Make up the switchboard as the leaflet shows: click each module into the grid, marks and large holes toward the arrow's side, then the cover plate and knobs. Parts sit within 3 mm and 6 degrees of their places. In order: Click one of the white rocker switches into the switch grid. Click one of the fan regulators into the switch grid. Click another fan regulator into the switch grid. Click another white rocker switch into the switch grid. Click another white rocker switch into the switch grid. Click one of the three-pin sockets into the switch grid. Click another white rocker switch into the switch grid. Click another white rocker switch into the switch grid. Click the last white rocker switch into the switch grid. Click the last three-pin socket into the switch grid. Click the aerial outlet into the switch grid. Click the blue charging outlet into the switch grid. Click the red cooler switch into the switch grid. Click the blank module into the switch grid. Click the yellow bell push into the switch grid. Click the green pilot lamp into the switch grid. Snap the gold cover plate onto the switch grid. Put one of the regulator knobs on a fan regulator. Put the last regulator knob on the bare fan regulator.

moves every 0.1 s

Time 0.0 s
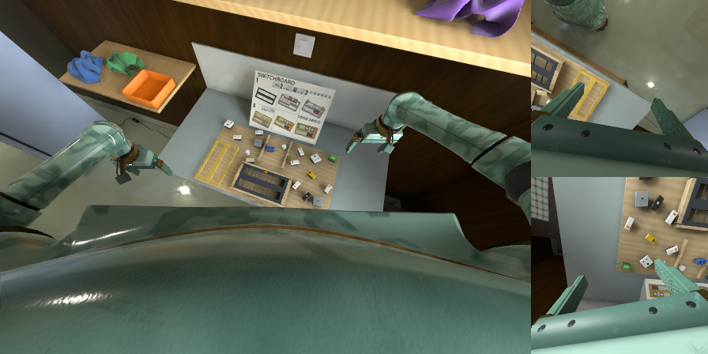C567 R592645337500600500400500502110e616568272 L396649313500600499400500502110e374577246 E501567

hold
R500501500 L500501500
R500506500e500507499 L500506500e497501502
R500512499e500515499 L500512499e495504504
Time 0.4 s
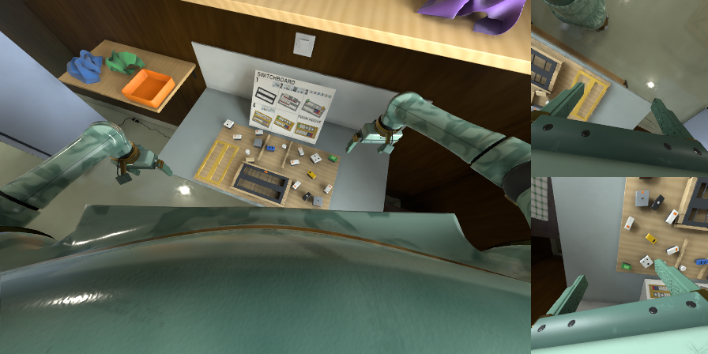C567 R592646337500600500400500503110e616568272 L396650313500600499400500502110e374575247 E501567

R500517499e500520499 L500517499e495510504
R500521500e499523500 L500521500e497514503
R500526500e498524500 L500525500e499517504
R500524500e499523500 L500523500e499517503
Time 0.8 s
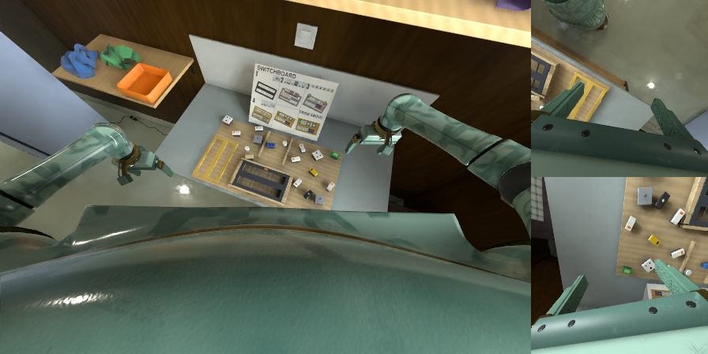C567 R592647336500600500400500502110e616569272 L396651313500600499400500502110e372572248 E501567

R500520500e500521500 L500520500e498516502
R500519499e500521500 L500520500e498517502
R500520499e500521500 L500520499e498517502
R500521500e500522500 L500520499e498517502
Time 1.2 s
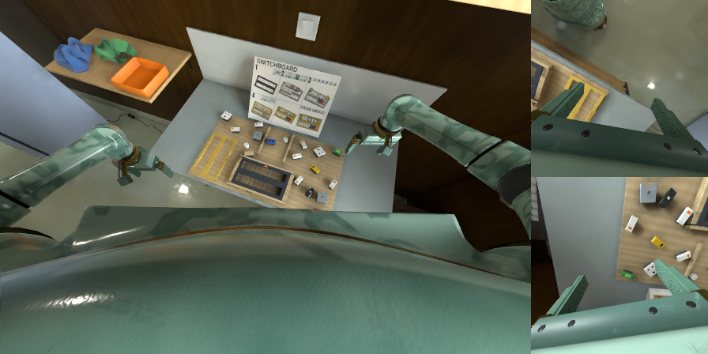C567 R592647336500600500400500503110e616569271 L396651312500600499400500502110e372571249 E501567

R500521500e500522500 L500520500e498518502
R500520500e500521500 L500520500e499518502
R500518499e501520500 L500519499e498517502
R500520499e501521500 L500520500e498517502
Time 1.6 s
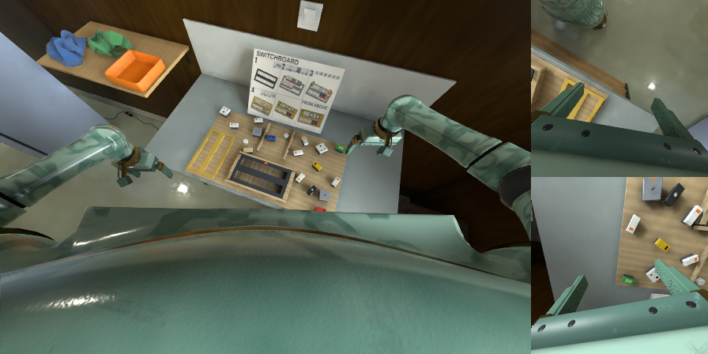C567 R592647335500600500400500502110e616570270 L395651312500600499400500502110e371569249 E501567

R500520500e501521500 L500519500e498517502
R500521500e500522500 L500521500e499518502
R500519500e501520500 L500519500e499517502
R500519500e501520500 L500519499e498516502
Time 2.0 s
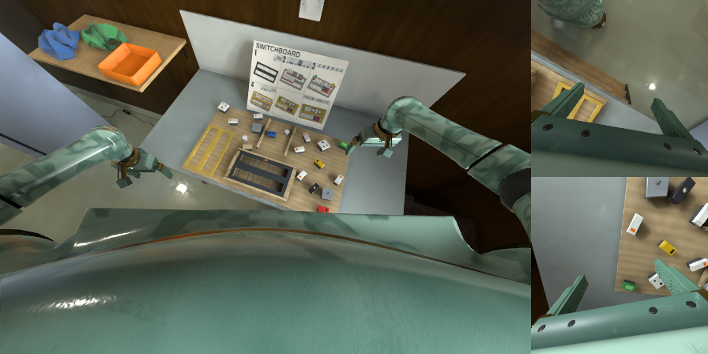C567 R592647334500600500400500503110e616570269 L396651311500600499400500502110e370568249 E501567

R500517500e502520500 L500517499e497515502
R500513500e503518500 L500513500e496513503
R500508500e503512500 L500508500e497507503
Re501505500 L500503500e498501502
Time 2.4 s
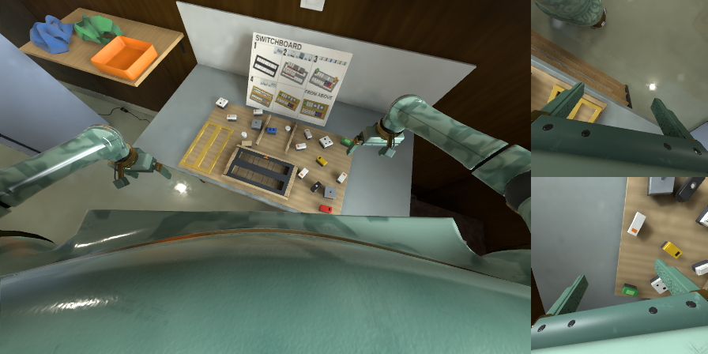C567 R592645333500600500400500503110e617570268 L395648310500600499400500502110e369566248 E501567

hold
R500500499
hold
hold
R498501502500495500460 L503500505500505500460
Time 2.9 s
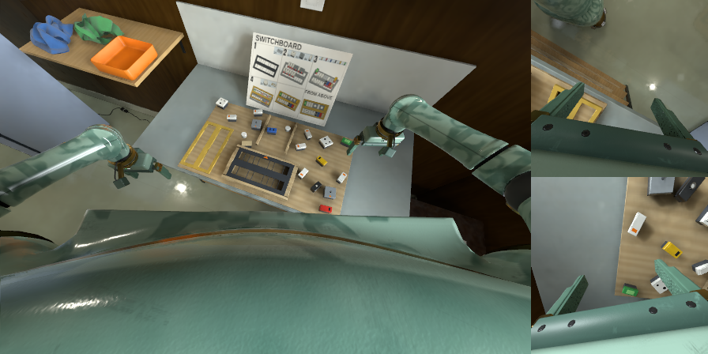C567 R592645333500600500400500503110e617570268 L396649310500600499400500502110e368566249 E501567

R497501504500490500460 L506500510500510500460
R496501508500484500460 L510500517500516500460
R494502511500477500486 L513500524500523500489
R492503513500472500500 L516500530500528500500
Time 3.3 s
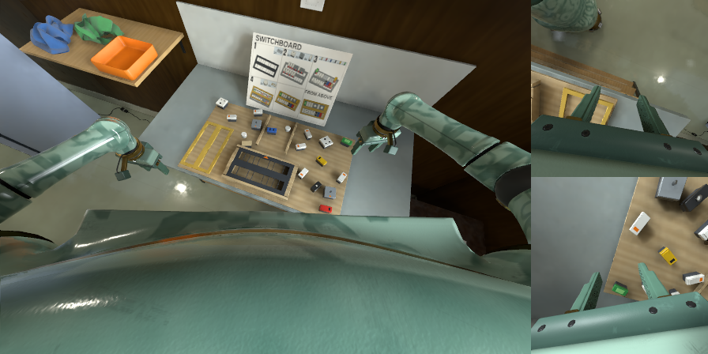C567 R590646337500600500402500478061e614572271 L400649317500600499404500526060e373571254 E501567

R491502515500468500500 L519500534501532500500
R490502516500466500500 L520500537501534501500
R490503515500466500500 L520500537501534501500
R491503516501465500500 L520499537500534500500
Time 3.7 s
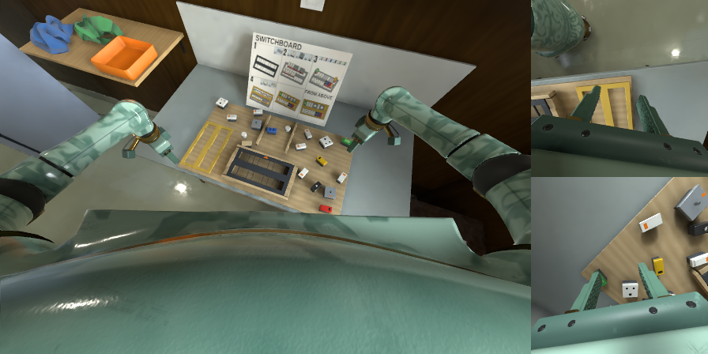C567 R586647343500600500425499434061e608573277 L408649333500600500428500570060e383578267 E501567

R491503516501465500500 L520499536500535500500
R491502516500466500500 L520499536501534500500
R491502515500467500500 L520500535501533500500
R492502513501471500500 L517500531501529501500
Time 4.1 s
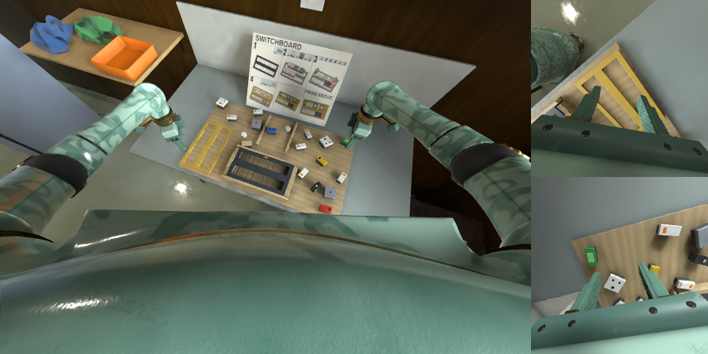C567 R582648350499600499468499405061e601574283 L417649349501600499473501596060e396579281 E501567

R493502511501476500500 L514500526501524501500
R495501507500483499500 L510500517501517500500
R497500505500488499500 L506499511501512500500
R499500502501494500500 L503499506501506500500
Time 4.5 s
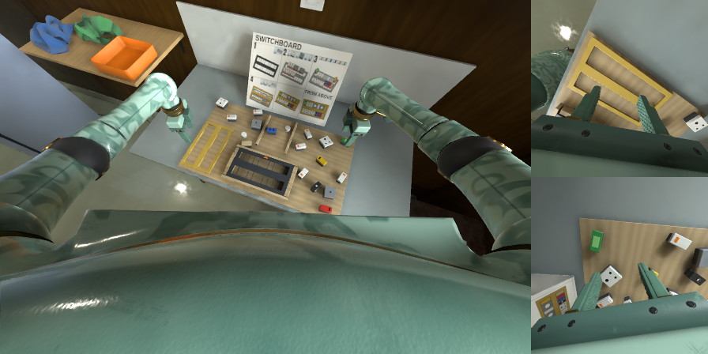C567 R579649354500600499496499400061e596574287 L422649357500600499501501600060e405578289 E501567

R499500500
hold
L499500499
hold
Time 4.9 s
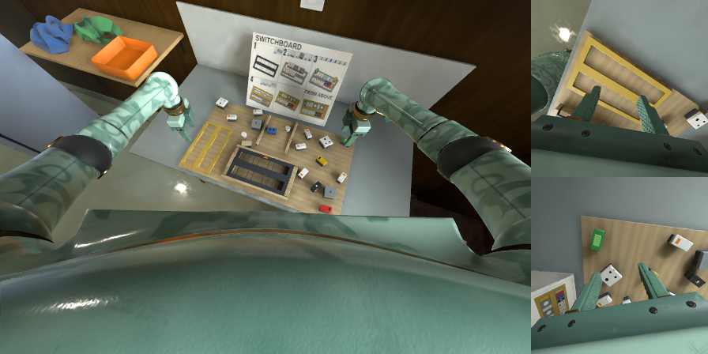C567 R579649354500600500498500400061e596574287 L422649358500600500503500600060e405578289 E501567

hold
hold
R500499499
L500499500
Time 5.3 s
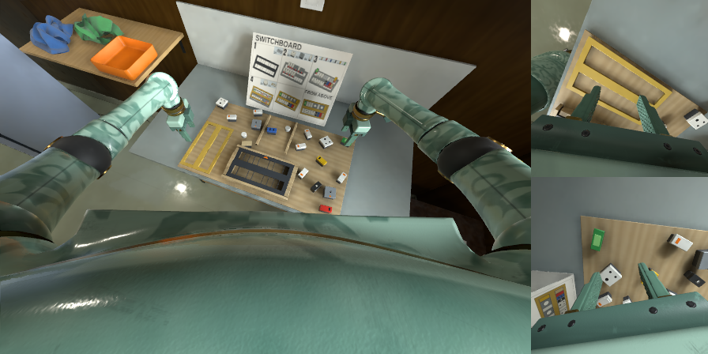C567 R579649354500600500497500400061e596574287 L422649358500600500502500600060e405578289 E501567

R500499500e503502501 Le497504500
Re504504501
Re505505500 Le495507499
Re505505500 L500498500e495507499
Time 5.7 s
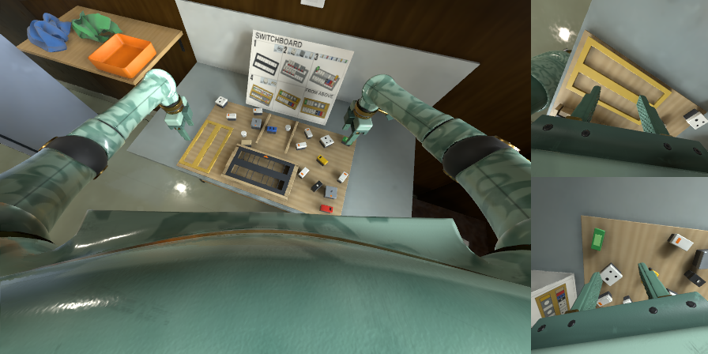C567 R579646354500600500497500400061e598573286 L422646358500600500502500600060e404577289 E501567

Re505507500 Le495508500
Re505507500 Le495509500
Re506508500 Le494510500
Re507509501 Le493510501
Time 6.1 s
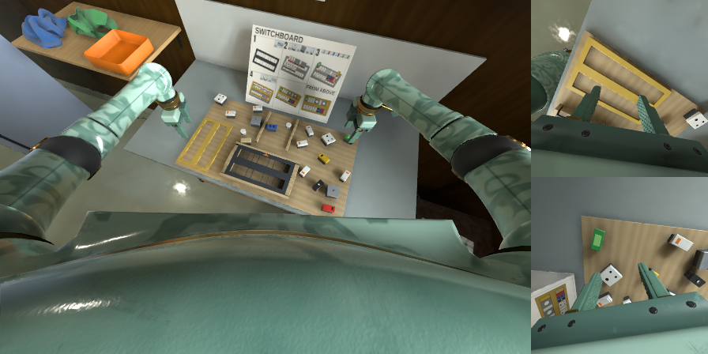C567 R579641353500600500497500400061e600571285 L422640357500600500502500600060e401576288 E501567

R500499499e507510501 Le493511501
Re507510501 L500499499e493512501
Re507510502 Le493512501
Re507511502 Le493512502
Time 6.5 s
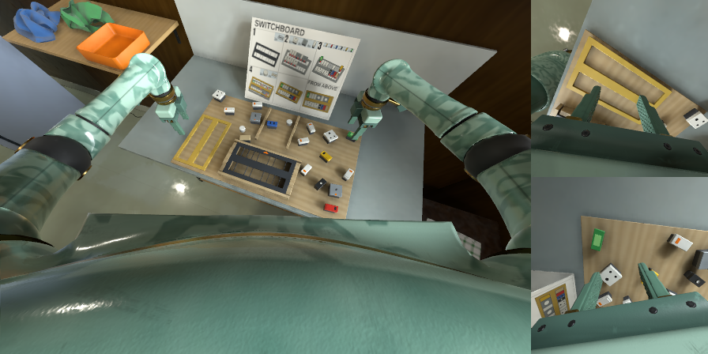C567 R579633351500600500497500400061e604568284 L422633355500600500502500600060e398573287 E501567

Re507512502 Le492513503
Re507512503 Le492513503
Re507512503 Le492513503
Re507512503 Le492513504
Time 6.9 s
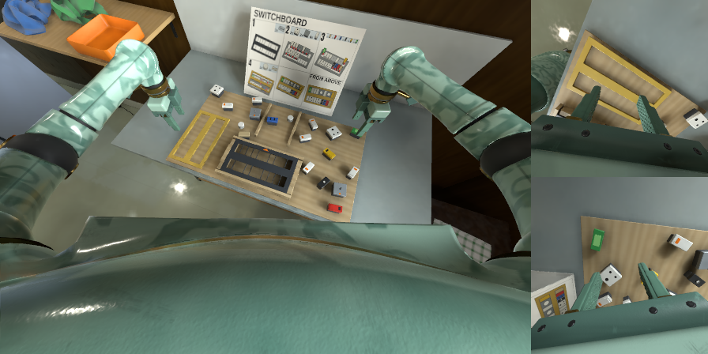C567 R579624349500600501497501400061e607565282 L422624353500600500502500600060e395570286 E501567

Re507511504 Le493513504
Re506512504 Le493512504
Re506511504 Le493511504
Re506511504 Le493511505
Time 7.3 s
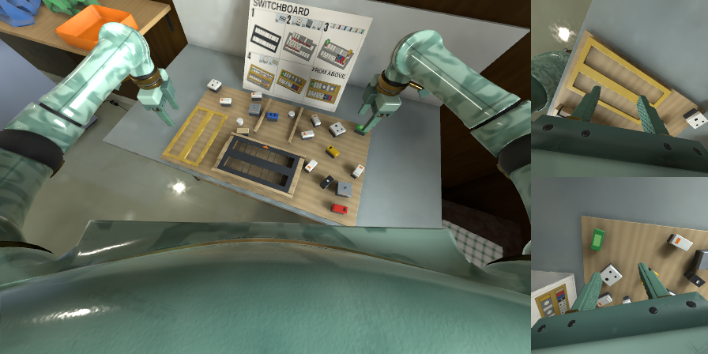C567 R579615347500600501497501400061e610561281 L422615350500600500502500600060e391567285 E501567

Re506511505 Le493511505
Re506511505 Le493511505
Re506511505 L500500499e493511505
Re505511505 Le493510506
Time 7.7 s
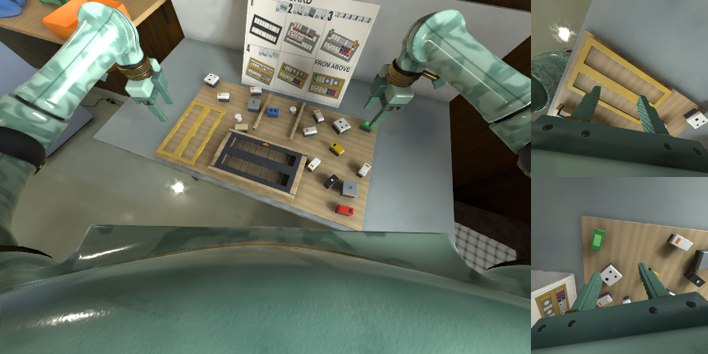C567 R579606343500600501497501400061e613556279 L422606347500600500502500600060e388562284 E501567

Re505510505 Le493509506
Re505510505 Le494509506
Re505510505 Le494509506
Re505509506 Le494509506
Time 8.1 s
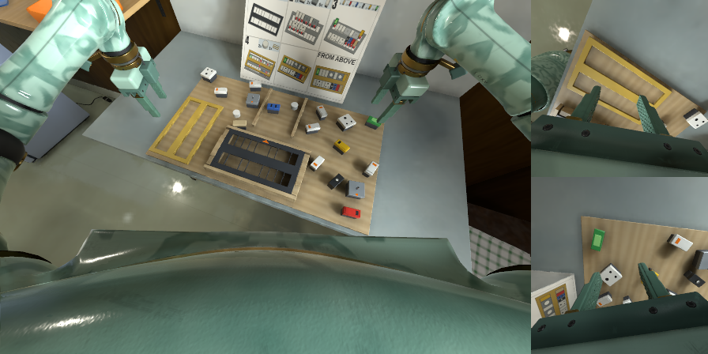C567 R579597340500600501497501400061e616552278 L422597343500600500502500600060e385557283 E501567

Re505510506 Le494508506
Re504510506 Le494508506
Re504509506 Le494508506
R500500499499500500500e504509506 L500500499e494507506
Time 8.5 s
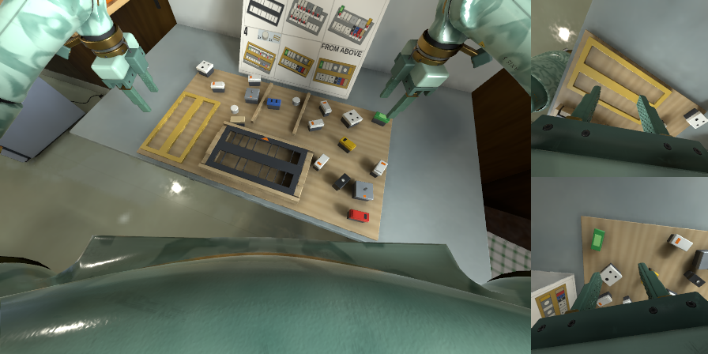C567 R579588336500600500497500400061e618547276 L421588339500600500502500600060e382552281 E501567

Re504508506 Le495507506
Re504508506 Le495507506
Re504509506 Le495506506
Re504509506 Le495507507
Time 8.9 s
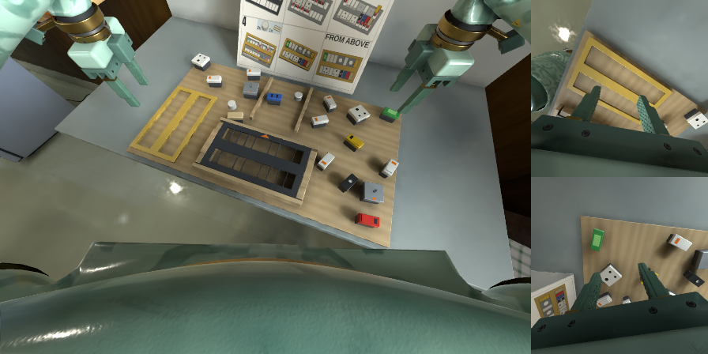C567 R579579331500600500497500400061e620542274 L421579335500600500502500600060e380546279 E501567

Re504508506 Le496506506
R500500500e503507505 L500500499e497505505
R500500500e502505504 L500500499e498504504
Re502505503 Le498504504
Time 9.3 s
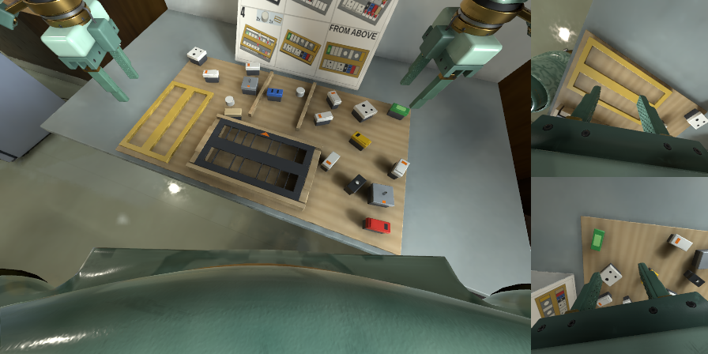C567 R579572328500600500498500400061e621537273 L421572331500600500502500600060e378541278 E501567

Re502505503 Le498504504
hold
Re501503502 Le499502502
R500500499 L500500499
